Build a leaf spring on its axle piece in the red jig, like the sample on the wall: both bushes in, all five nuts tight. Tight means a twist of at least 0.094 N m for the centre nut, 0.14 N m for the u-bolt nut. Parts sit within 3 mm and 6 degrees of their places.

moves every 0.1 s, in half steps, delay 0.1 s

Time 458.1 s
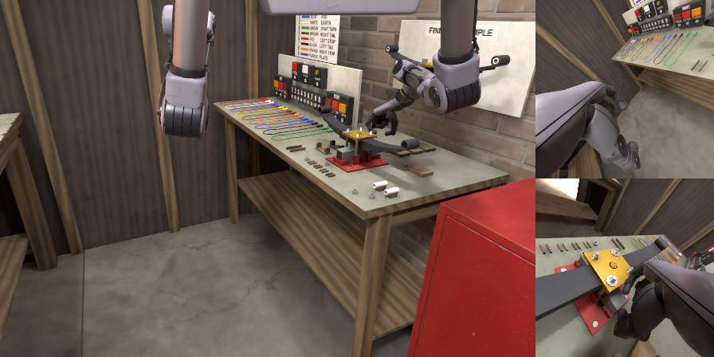C525 R606605560500600497429502571014t515526609i523566610m505543574r489540566l473538559e613543468 L445555530500600500509500400038t515490615i524418617m505457574r489460566l473462559e458551439

R597574523506546499500
R584570520504540498500
R553558514504526498500
R526546504501512498500
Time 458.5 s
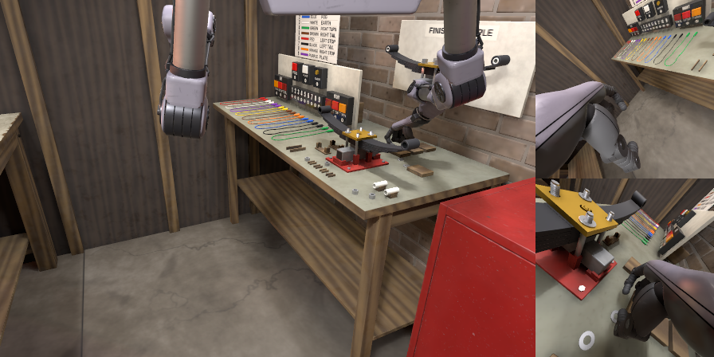C525 R622617564499600499450500587014t515526609i523566610m505543574r489540566l473538559e616541471 L445555530500600500509500400038t515490615i524418617m505457574r489460566l473462559e458551439

R507530500501504498500
hold
hold
R503500499
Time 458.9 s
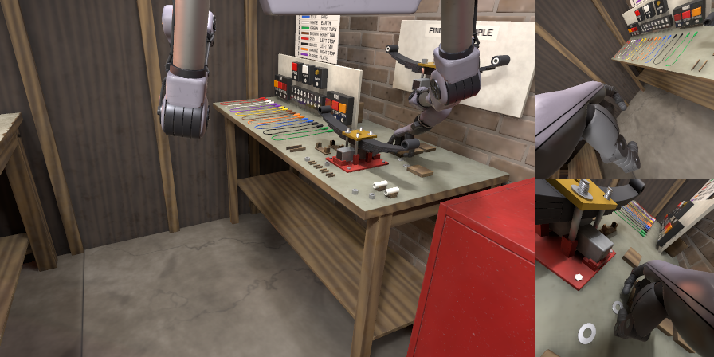C525 R624622564500600500453500588014t515526609i523566610m505543574r489540566l473538559e614540474 L445555530500600500509500400038t515490615i524418617m505457574r489460566l473462559e458551439

hold
hold
hold
R501512498
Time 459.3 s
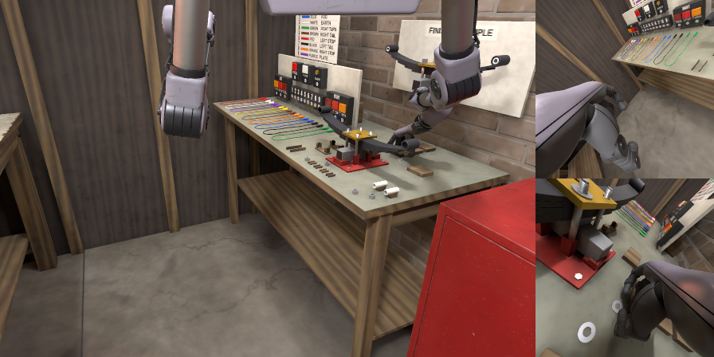C525 R624622564500600500453500588014t515526609i523566610m505543574r489540566l473538559e615540475 L445555530500600500509500400038t515490615i524418617m505457574r489460566l473462559e458551439

R504522498
R504518498
hold
hold
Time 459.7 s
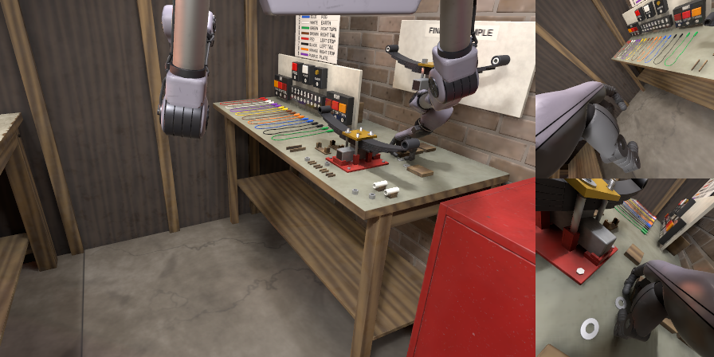C525 R625625564500600500453500588014t515526609i523566610m505543574r489540566l473538559e614540477 L445555530500600500509500400038t515490615i524418617m505457574r489460566l473462559e458551439

hold
R500502500
R499504502
R499508502
R501508503
R502508501
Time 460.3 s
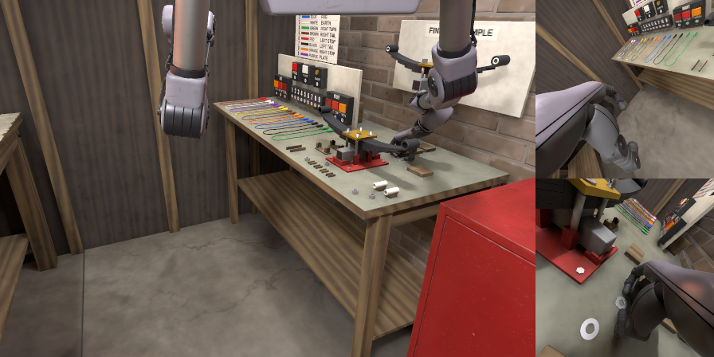C525 R625626564500600500453500588014t515526609i523566610m505543574r489540566l473538559e613539478 L445555530500600500509500400038t515490615i524418617m505457574r489460566l473462559e458551439

R500500500
hold
hold
hold
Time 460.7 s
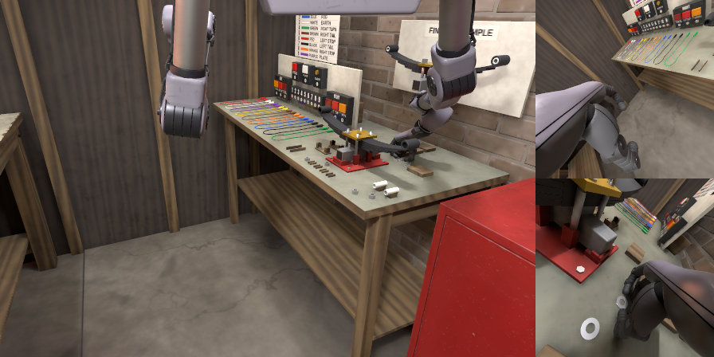C525 R625626564500600500453500588014t515526609i523566610m505543574r489540566l473538559e613539478 L445555530500600500509500400038t515490615i524418617m505457574r489460566l473462559e458551439

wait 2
Rt500501499i500499500
Rt500504500i499496500
Rt500505500i499495500
Ri499495500
Ri499495500
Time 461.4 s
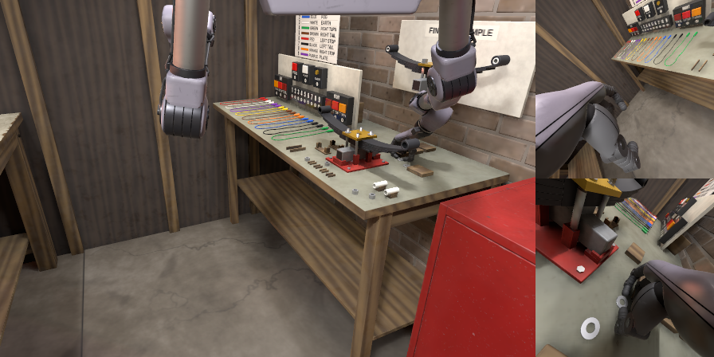C525 R625627564500600500453500588008t515530609i522562610m505543574r489540566l473538559e613539478 L445555530500600500509500400038t515490615i524418617m505457574r489460566l473462559e458551439

Rt500502500i499495500
Rt501499499i500499499
Rt501502498i500497498m500500498r500501498l500500498
Rt501503497i500497497m500500497r500500497
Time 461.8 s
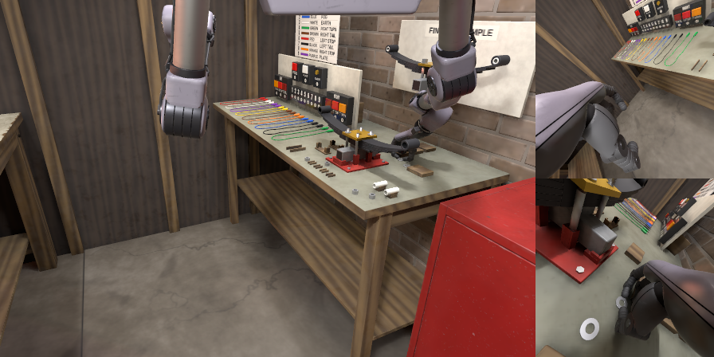C525 R625627564500600500453500588007t516529608i522560609m505543574r489540566l473538559e613539478 L445555530500600500509500400038t515490615i524418617m505457574r489460566l473462559e458551439

Rt500506498i499494498m500500497l500500497
Rm500500497r500500497
Rm500500497r500500497l500500498
Rt501506498m500500497l500500498
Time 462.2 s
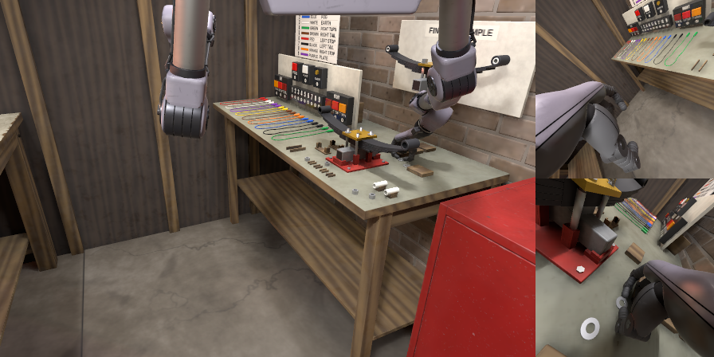C525 R625626564500600500453500588007t515529608i522559610m505543569r489540562l473538556e613539478 L445555530500600500509500400038t515490615i524418617m505457574r489460566l473462559e458551439

Rm500500497r500500497l500500498
R490482501500498500500
R473456502500496500500m500500497r500501497l500501498
R444430503500490500500
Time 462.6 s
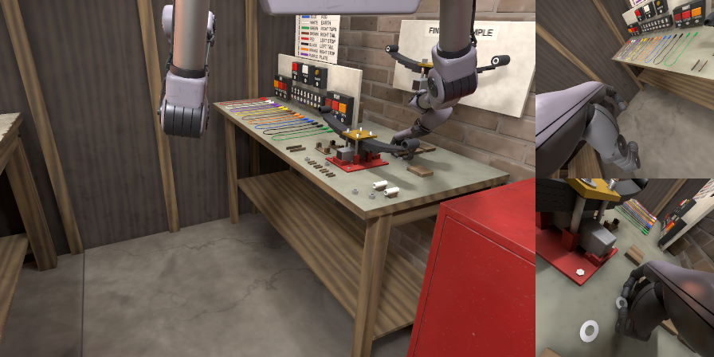C525 R624624565500600500452500588007t515529608i522559610m505543567r489540559l473538554e614540477 L445555530500600500509500400038t515490615i524418617m505457574r489460566l473462559e458551439

R418414503500484500500
R399406507500480500500m500501498r500501498l500501498
R391404512499478502500
R390406513499478502500
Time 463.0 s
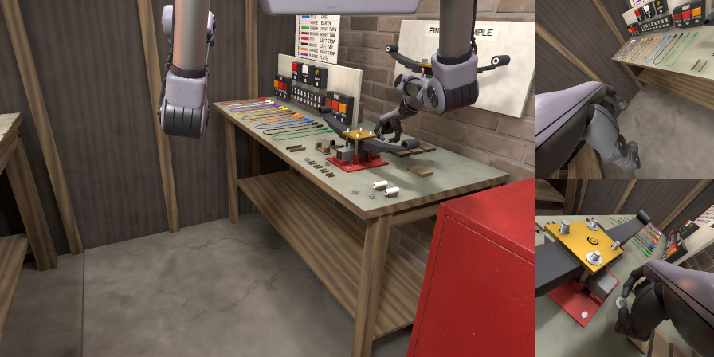C525 R604604566500600501441500581008t515529608i522559610m505544564r488542556l472539551e608545469 L445555530500600500509500400038t515490615i524418617m505457574r489460566l473462559e458551439

R395410512499480502500
R419436508499484502500
R447468509500490500500
R475494506500494500500
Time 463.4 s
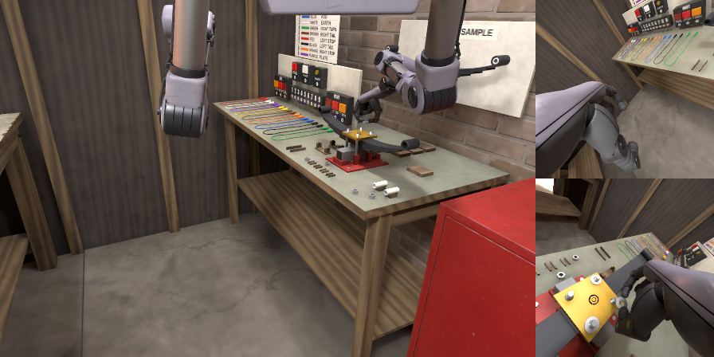C525 R588591568500600501433500574008t515529608i522559610m505544563r488542556l472540551e600546471 L445555530500600500509500400038t515490615i524418617m505457574r489460566l473462559e458551439

R490500505
R497500505499498502500
hold
R499502502
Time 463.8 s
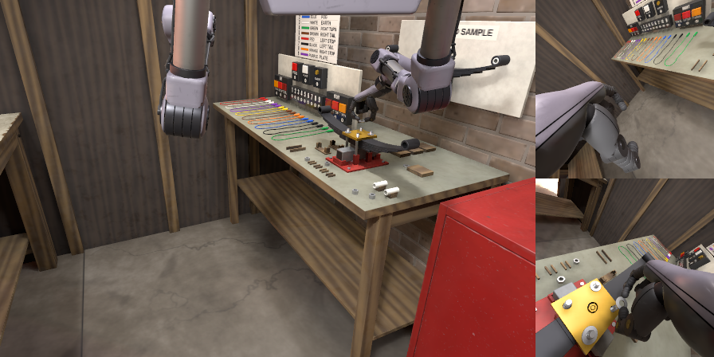C525 R586591569500600500431500573008t515529608i522559610m505544563r488542556l472540551e597546473 L445555530500600500509500400038t515490615i524418617m505457574r489460566l473462559e458551439

R500502500
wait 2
R500502500
R500506500
R500510500498500499500
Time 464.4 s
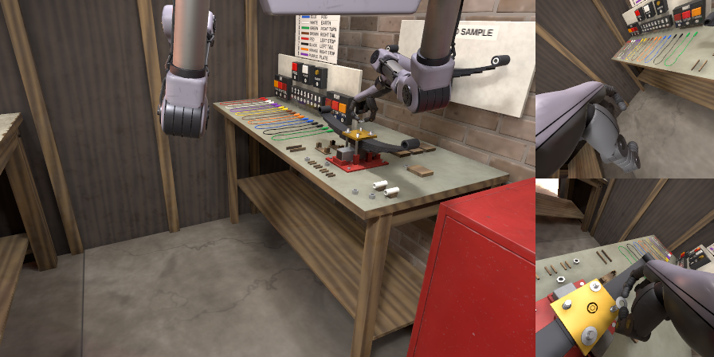C525 R586591569500600500431500573008t515529608i522559610m505544563r488542556l472540551e597546473 L445555530500600500509500400038t515490615i524418617m505457574r489460566l473462559e458551439

R500510500
R500510500
R500512500
R500512500
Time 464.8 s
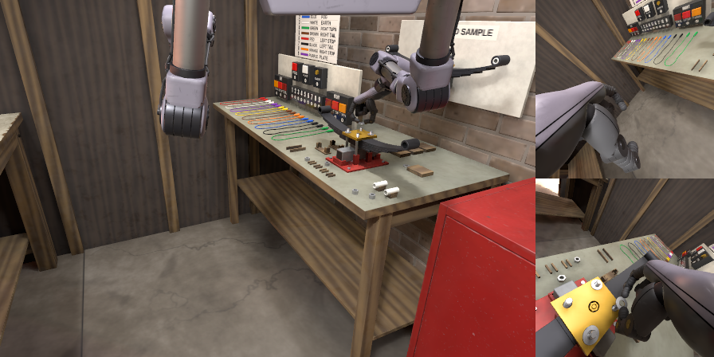C525 R586593569500600500431500573008t515529608i522559610m505544563r488542556l472540551e597546473 L445555530500600500509500400038t515490615i524418617m505457574r489460566l473462559e458551439

R502512501499500502500
R503512499
R503512499
R498512499
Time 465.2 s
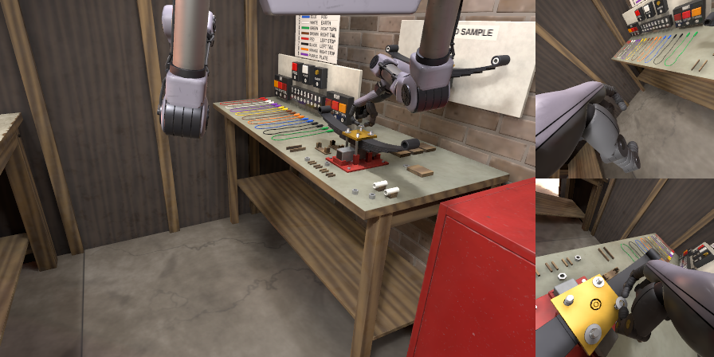C525 R586596569500600499431500573008t515529608i522559610m505544563r488542556l472540551e597546474 L445555530500600500509500400038t515490615i524418617m505457574r489460566l473462559e458551439

R497512501
R500514500
R500514500
R500512500
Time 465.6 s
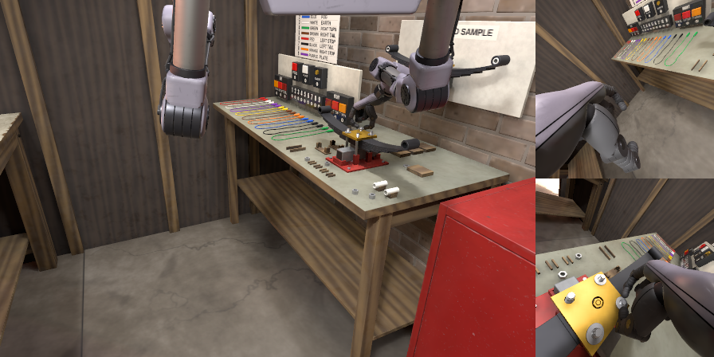C525 R586599569499600499431500573008t515529608i522559610m505544563r488542556l472540551e596546474 L445555530500600500509500400038t515490615i524418617m505457574r489460566l473462559e458551439

hold
R500500500
hold
hold
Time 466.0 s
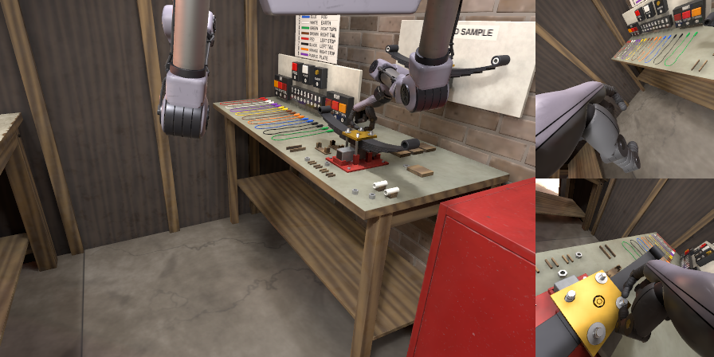C525 R586599569499600499431500573008t515529609i522559610m505544563r488542556l472540551e596546474 L445555530500600500509500400038t515490615i524418617m505457574r489460566l473462559e458551439

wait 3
Rt501505499i500495497r500501500l500501500
R500502500t500502500i500498499
Rt500499500i500501500r500499500l500499500
Rr500499500l500499500
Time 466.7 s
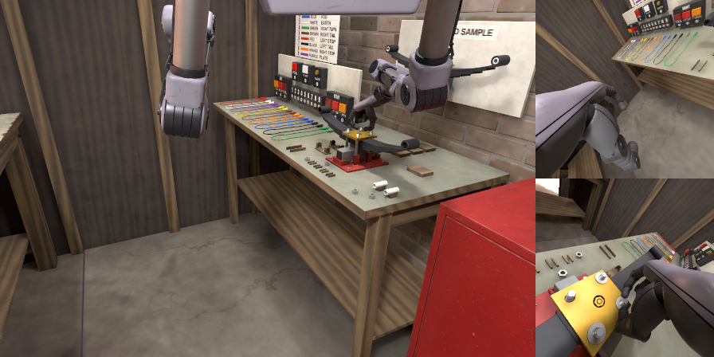C525 R586599569499600499431500573008t515529609i522559610m505544563r488543556l472540551e596546474 L445555530500600500509500400038t515490615i524418617m505457574r489460566l473462559e458551439

Rt500498500i500502500
hold
Rt500496500i500504500
Rt500494500i501506500m500499503r500499503l500499502
Rm500500506r500499505l500499504
Rt500498500m500500506r500499505l500499506
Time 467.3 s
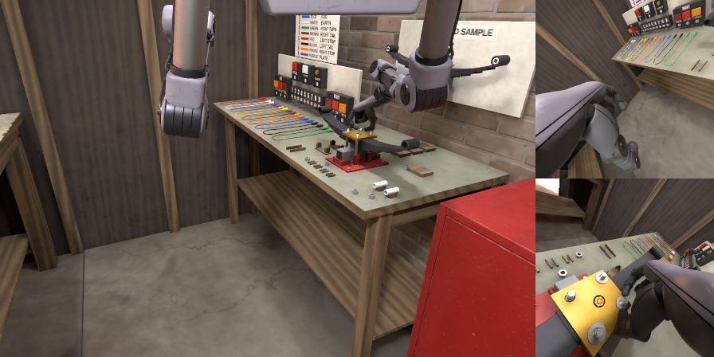C525 R586600569499600499431500573015t515524608i522565610m505544565r488541557l473539552e596546474 L445555530500600500509500400038t515490615i524418617m505457574r489460566l473462559e458551439

Rt500501500m500500506r500499506l500499505
Rt501503500m500500506r500500506l500499505
Rt501502500i500499500
Rt501504499i500496499m500499500r500501500l500501500
